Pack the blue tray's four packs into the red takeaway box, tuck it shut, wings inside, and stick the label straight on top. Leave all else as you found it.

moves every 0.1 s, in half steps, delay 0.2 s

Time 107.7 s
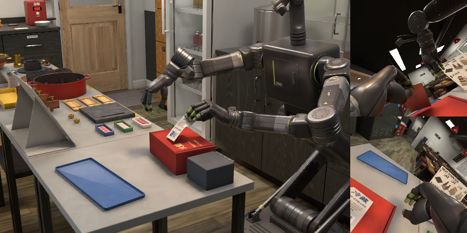C518 R479628658491600496410490457020t515530624i521564626m504564625r487565621l473566609e515611743 L510634643408537488535593514000t516457623i522449626m505447625r488454619l473451609e618623599

R543516409 L512530508
R539526423 L510526508
R523542454 L506514506
R512554482
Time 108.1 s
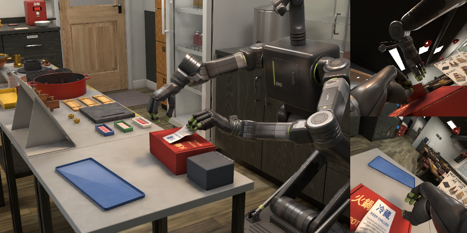C518 R486632639491600496410490457021t515529624i521565626m504565625r487565621l473567609e522610726 L512641644408537488535593514000t516457623i522449626m505447625r488454619l473451609e619627600

R502550500
R500536504 Lt505471484i497527485
R500526502
R502520502e500504502
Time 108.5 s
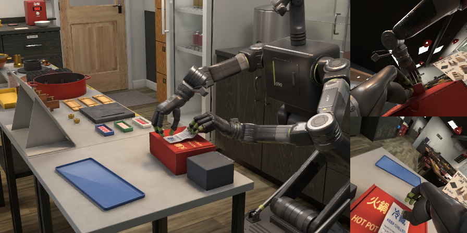C518 R488642635491599496410490457021t515529624i521565626m504565625r487565621l473567609e524616725 L512643644408537488535593514000t516457623i522449626m505447625r488454619l473451609e619628600

R502512502
hold
hold
Rt502499500
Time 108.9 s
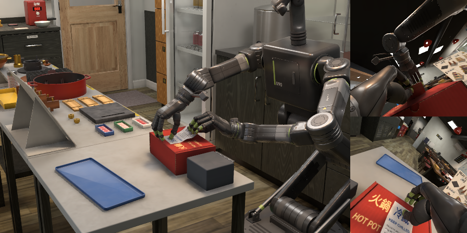C518 R488644635490599496410490457020t514530624i521565626m504565625r487565621l473567609e524616725 L512643644408537488535593514000t516457623i521448626m505448624r488454619l473451609e619628600

Rt502499501
hold
Rt502499501
Lt503477489i498521489m500508495
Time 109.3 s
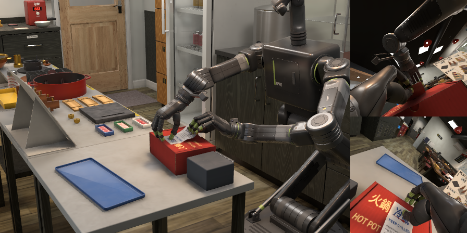C518 R488645634491599496410490457021t514529624i521565626m504565625r487565621l473567609e524616725 L512643644408537488535593514000t516457623i521448626m505448624r488454619l473451609e619628600

R504508504t503499500 Lt501492497i499508497m500503498
R510508506 Lt500501500i500499500m500499500r500499500
R516508508t503498501 Lt500501500i500499500r500498500l500498500
R518506508 Lt500502500i500498500m500498500r500497500l500497500
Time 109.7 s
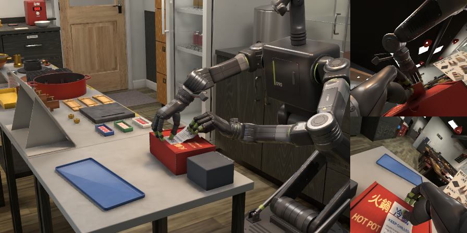C518 R489645635491599496410490457020t514530624i521565626m504565625r487565621l473567609e524616726 L512643644408537488535593514000t516458623i521448626m504447624r488454619l473451609e619628600

R518504508t502494502 Lt500502500i500498500m500498500r500497500l500496500
R516504508t502492502 Lt500506500i500493499m500494500r500492501l500493500
R512504506t501491502 L504496502t500513501i500488500m500490501r499487502l498486500
Rt500490502 L506496502t500514501i500491500r499487502l500488500
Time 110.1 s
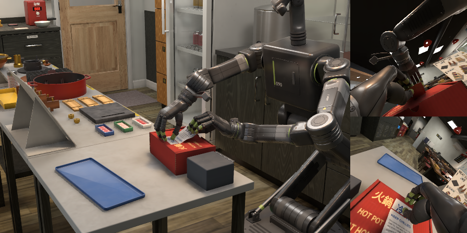C518 R491645636490599496410489457016t517534624i521565626m504565625r487565621l473567609e523617727 L512643644408537488535593514000t515460623i521445626m504445624r488451619l473447609e619628600

Rt499490502 L506496504t500512501i500495500r499491501l500491500
Rt499490501 L506498506t500507500
Rt499491501 L506498506r500498500
Rt498492501 L508498506
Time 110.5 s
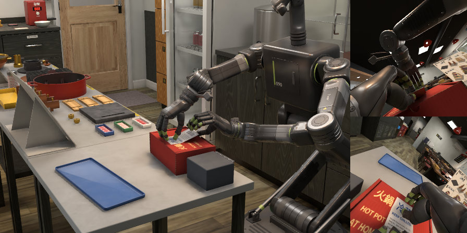C518 R492645636490599496410489457020t517530624i521565626m504565625r487565621l473567609e523617727 L513642645408537488535593514025t515476624i521435626m504436625r487436621l472434609e619628600

Rt498494501 L510496506t501499500
Rt498496501 L512496506t501497500
L512498506t501496500
Rt499499500 L512500506t501496500
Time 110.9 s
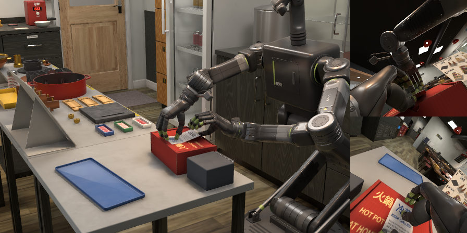C518 R492644636491599496410490457025t516525625i521565626m504565625r487565621l473567609e523617727 L514642645408536488535593514028t515478624i521435625m504436625r487435621l472433609e620628600

Rt499501500 L512500508t501496500
Rt499502500 L512498508t501496500
Rt499503500 Lt501496499
Rt499504500 Lt501496499
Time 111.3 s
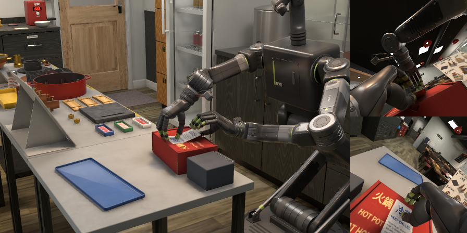C518 R493644636491600496410490457026t515523625i521565626m504565625r487565621l473567609e523617727 L516643646408536488535593514024t515475625i521435625m504436625r487435621l472433609e621629600

R500510504500502502500t500505499
Rt500506499 Lt501497499
Rt500506499
Rt500507499
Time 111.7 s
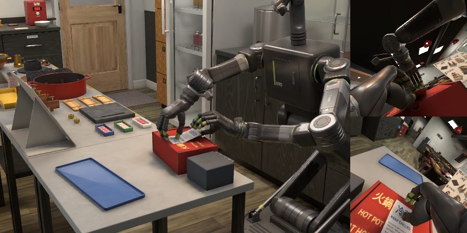C518 R493644636491599496410490458025t514525625i521565626m504565625r487565621l473567609e524617727 L516643646408536488535593514022t515472624i521435625m504436625r487435621l472433609e621629600

hold
Rt501508499
Lt501499500
Rt501507499 L502498504
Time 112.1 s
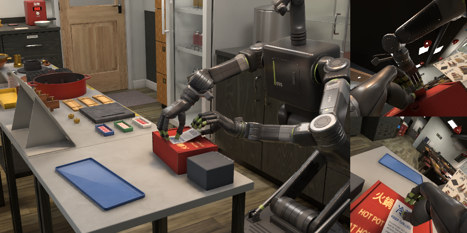C518 R493644636491599496410490458023t514527625i521565626m504565625r487565621l473567609e524617727 L517643646408536488535593514021t515471624i521435625m504436625r487435621l472433609e621629599

L504498504t501500500
L504498504
L506498506t501500500
R498508504t501503499 L506496506
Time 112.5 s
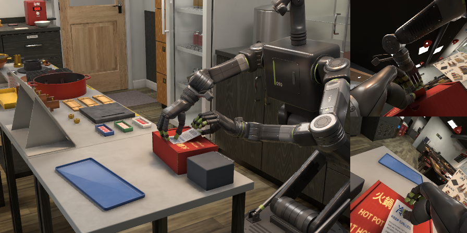C518 R493645636491599496410490458019t515531624i521565626m504565625r487565621l473567609e524617727 L517643646408537488535593514021t515471624i521435625m504436625r487435621l472433609e621629599

Rt501502499 L506496506
R498508504 L508496506e498494496
Rt501501500 L508498506
Rt501500500
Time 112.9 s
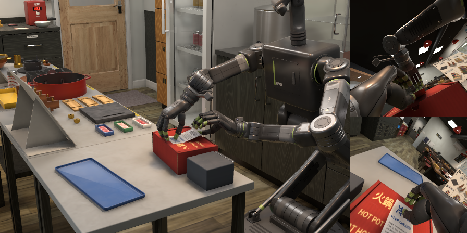C518 R493645636491599496410490458018t515531624i521565626m504565625r487565621l473567609e523617727 L517643647408537488535593514022t514473625i521435625m504436625r487435621l472433609e621629599

Rt500499501 Lt500499500
Rt500498501
Rt500498501
Rt500497501
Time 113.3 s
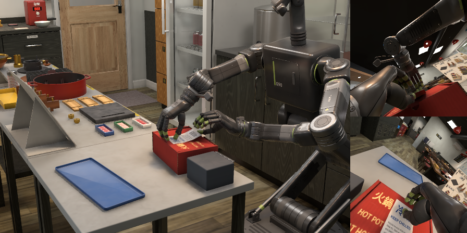C518 R493645636490599496410489458018t515532624i521565626m504565625r487565621l473567609e523617727 L518642647408537488535593514021t516471624i521435625m504436625r487435621l472433609e621628599

hold
Rt500496501
L500498504
Rt500496501
Rt500495501
hold
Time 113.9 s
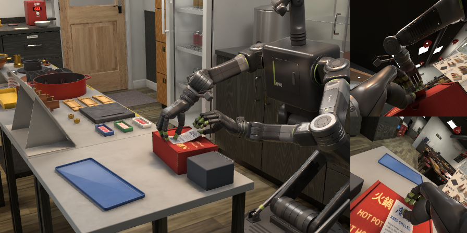C518 R493645636490599496410489458019t515531624i521565626m504565625r487565621l473567609e523617727 L518642647408537488535593514021t516471624i521435625m504436625r487435621l472433609e621629599

Rt499494501
L510492494500502498500
Rt499494502 L526484480502504496500
Rt499494502 L535472453502508492500
Rt499493502 L537460425504510488500e585432455
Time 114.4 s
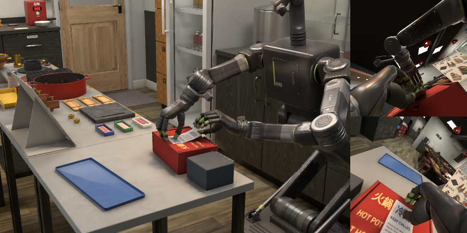C518 R492645636490599495410489458019t516530624i521565626m504565625r487565621l473567609e523617727 L520641646408538490537592514021t516471624i521435625m504436625r487435621l472433609e624627597

L535458405506512484500e597420457
L531462400506514484500e600428469
R512510508t499492501 L526468396506514482500e598440481
R528510516 L524464392506514484500e590450491
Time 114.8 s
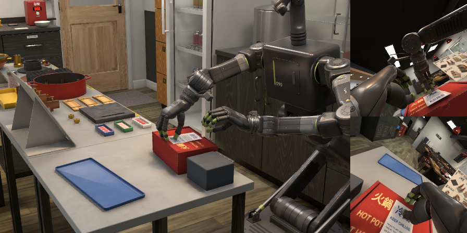C518 R493644636490599495410489458019t515531625i521565626m504565625r487565621l473567609e523617727 L528634628412547499547587514021t515471624i521435625m504436625r487435621l472433609e643613589

R538508521 L521468406506512486500e570464497
R536508523t499491501 L517476428504508488500e546480501
R524506518t499490501 L509484460502506492500e526488502
R514506510t499489501 L506492484
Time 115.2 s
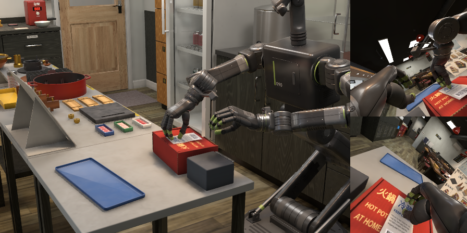C518 R498645639490599495410489458018t515532624i521565626m504565625r487565621l473567609e523619729 L532629609417556508556582512021t515471624i521435625m504436625r487435621l472433609e658605588

Rt499490501
R502506504 L500498502
Rt499492502
hold
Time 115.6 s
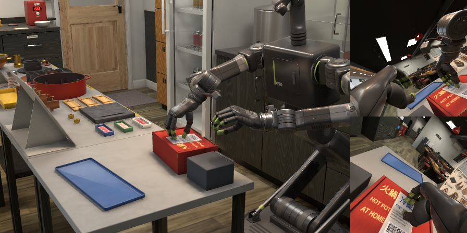C518 R500645639490599496410489458022t515528624i521565626m504565625r487565621l473567609e523619730 L533628606418557509558581512021t515471624i521435625m504436625r487435621l472433609e660604588

R510506508t500493502
R524508514
R536508517
R538508519
R538506519502502500500
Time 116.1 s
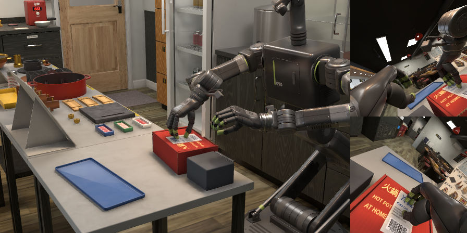C518 R504645641490599495410489458022t515528625i521565626m504565625r487565621l473567609e523621731 L533628606418557509558581512021t515471624i521435625m504436625r487435621l472433609e660604588

R536506519t500493501
R528506514
R516504510
R506504506t500494501
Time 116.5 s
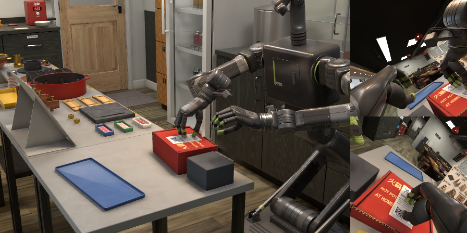C518 R510645644490599496410489459022t515528625i521565626m504565625r487565621l473567609e523622731 L533628606418557509558581512021t515471624i521435625m504436625r487435621l472433609e660604588

hold
Ri500501500l500501500 Lt500501500m500499500r500499500l500499500
R502488502t500488500i500506499m500506500r500506500l500506500 Lt500506500i500494500m500494500r500493500l500494500
R500460502t500481500i500512500m500511500r500512500l500512500 Lt500512500i500488500m500488500r500488500l500488500
R492436518500494500500t500482499i500516500m500516500r500516500l500516500e484464506 Lt500516500i500484500m500484500r500484500l500484500
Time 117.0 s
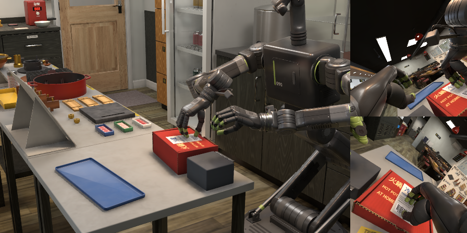C518 R511645644490599497410490459028t515524625i521566625m504566625r487567621l473569609e523622731 L533628606418557509558581512023t515472624i521434625m504434625r487433621l472431609e660604588

R483428544504486500500t500487499i500517500m500517500r500517500l500517499 Lt500518500i500483500m500483500r500483500l500483499
R471438566506480498500t500492499i500515500m500515500r500515500 Lt500516500i500485500m500485500r500485500l501488499
R463448579508474496500
R459460587510472496500t500498500
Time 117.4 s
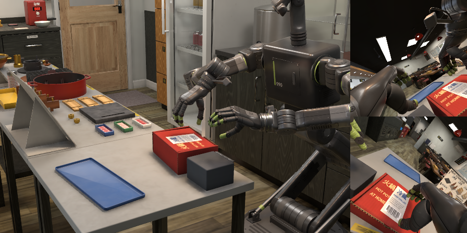C518 R508632651491600498413491451067t515505624i521586626m504586625r487587622l473589609e518616737 L533628606418557509558581512064t515492625i521414626m504414626r487413621l472411609e660604588

R459466589510472498500 Ll500498499
R461470589510472498500e481484588
R459470587508472498500e485482586
R465474577508476498500e491484572
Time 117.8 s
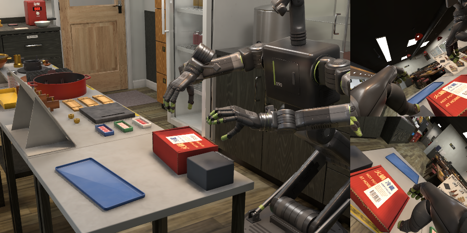C518 R499625669493600503425497434073t515503624i521591626m504590625r487591621l473590609e514613755 L533628607418557509558581512073t515498624i521409626m504409625r487409621l473408608e660604588

R473480560506480498500
R485486538504488498500
R494494518
hold
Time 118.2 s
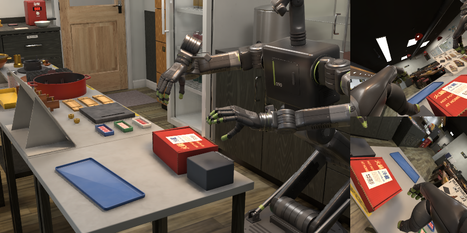C518 R494621681493600506435500424073t515503624i521591626m504591625r487591621l473590609e512610767 L533628607418557509558581512073t515498624i521409626m504409625r487409621l473407608e660605588

R500498502500500500500
hold
hold
hold
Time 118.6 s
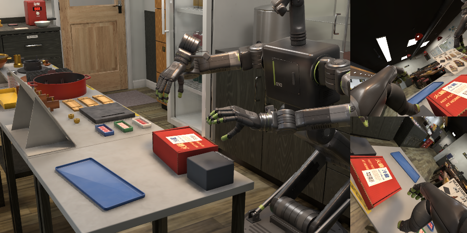C518 R493621681494600507435501424073t515503624i521591626m504591625r487591621l473590609e512610767 L533628606418557509558581512073t515498624i521409626m504409625r487409621l473407608e660605588

hold
hold
L502496502
hold
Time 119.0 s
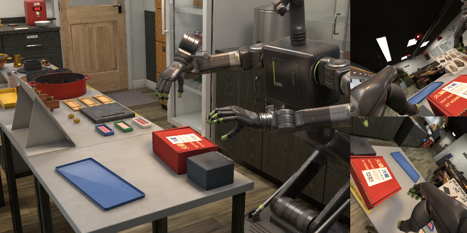C518 R493621682493600507435501424073t515503624i521591626m504591625r487591621l473590609e512610767 L533628607418557509558581512073t515498624i521409626m504409625r487409621l473407608e660605588

hold
hold
hold
hold
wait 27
done
